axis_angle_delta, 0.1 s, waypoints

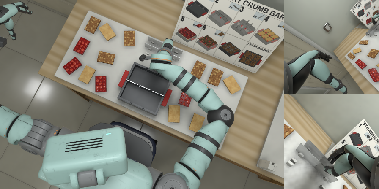R 576 -13 84, 12 0 -99, 99 0 12, 17, tips 13 25 104, 18 54 105, 4 54 105. L 357 434 363, 0 0 -100, -100 0 0, 81, tips 13 10 103, 18 -89 104, 3 -90 105. Base. Camera 181 -77 1112, 16 7 -98, 41 -91 0

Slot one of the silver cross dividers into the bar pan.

right position: 0.4 0.0 -0.2; rotation: 0.32 -0.95 0.06 0.6; gripper: 1.7; thumb: 0.0 -0.1 0.0; index: 0.0 0.1 -0.1; middle: 0.0 0.0 -0.1
left position: -0.1 -0.1 0.0; rotation: -0.31 0.40 0.86 0.1
base: 0.0 0.1 0.1
